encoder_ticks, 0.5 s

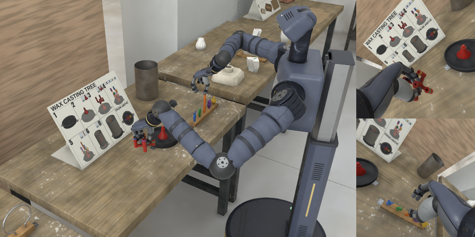R joints 86 44 -84 130 -127 102 -80, 465 -149 968, 0 0 -100, 95 -32 0, 31, tips 15 24 124, 23 70 126, 6 69 125, -10 40 66, -22 39 60. L joints 50 44 -35 94 55 -77 9, 617 264 928, -1 1 -100, -93 36 1, 13, tips 15 -33 124, 23 -60 125, 6 -61 125, -10 -43 56, -22 -42 51. Torso joints 656. Base. Camera 160 1525 1887, 20 -82 -54, -97 -24 0
3025,2543,1092,3529,608,3212,1134,31,15,24,124,23,70,126,6,69,125,-10,40,66,-22,39,60,2611,2545,1650,3120,2676,1166,2149,13,15,-33,124,23,-60,125,6,-61,125,-10,-43,56,-22,-42,51,656,0,0,2048

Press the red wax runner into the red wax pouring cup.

3026,2544,1092,3529,609,3211,1133,31,15,24,124,23,69,126,6,70,126,-10,40,66,-21,39,60,2651,2476,1599,3104,2756,1168,2008,0,16,-51,117,23,-53,122,6,-50,120,-11,-43,56,-21,-42,51,656,0,0,2048
